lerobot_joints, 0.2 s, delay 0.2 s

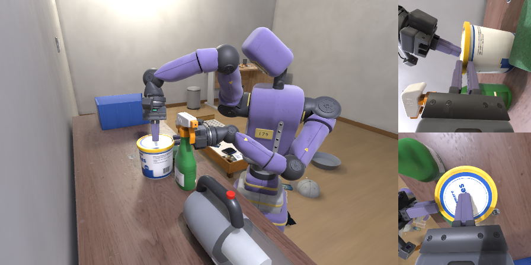R joints 151 -4 113 103 -117 -75 70, 351 -348 125, 33 15 -93, 41 -91 0, 0. L joints 59 -17 -76 98 -8 -47 138, 313 -293 107, 48 -87 -5, -2 5 -100, 8. Torso joints 199. Camera 903 -52 413, -88 -25 -40, -28 96 3
{"right_j1.pos": 150.6, "right_j2.pos": -4.4, "right_j3.pos": 112.7, "right_j4.pos": 103.2, "right_j5.pos": -116.8, "right_j6.pos": -74.6, "right_j7.pos": 70.1, "right_grip.pos": 0, "left_j1.pos": 59.0, "left_j2.pos": -16.6, "left_j3.pos": -75.9, "left_j4.pos": 97.5, "left_j5.pos": -7.9, "left_j6.pos": -46.7, "left_j7.pos": 138.1, "left_grip.pos": 12, "t1.pos": 198.9}

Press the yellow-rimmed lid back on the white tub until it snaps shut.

{"right_j1.pos": 151.8, "right_j2.pos": -4.3, "right_j3.pos": 113.0, "right_j4.pos": 102.2, "right_j5.pos": -118.6, "right_j6.pos": -74.9, "right_j7.pos": 71.9, "right_grip.pos": 0, "left_j1.pos": 59.2, "left_j2.pos": -16.6, "left_j3.pos": -75.8, "left_j4.pos": 97.9, "left_j5.pos": -7.6, "left_j6.pos": -47.2, "left_j7.pos": 138.0, "left_grip.pos": 1, "t1.pos": 199.0}
